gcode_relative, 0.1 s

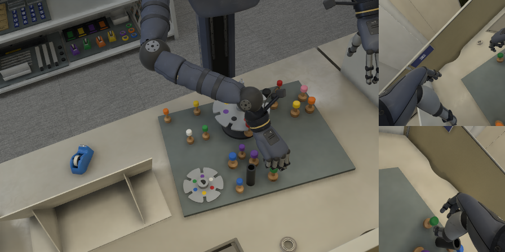R 686 -26 102, 0 0 -100, 92 38 0, 21, tips 15 22 124, 15 72 125, 6 43 74, -10 40 66, -22 39 59. L 570 250 302, 0 0 -100, -100 0 0, 96, tips 15 12 123, 21 -106 124, 4 -106 125, -13 -107 122, -28 -104 102. Camera 1249 -313 1045, -63 6 -77, 21 97 -10

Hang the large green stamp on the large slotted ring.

T1 G91 G1 X-0.3 Y0.3 Z-8.5 A0.0 B0.0 C0.0 S21.1
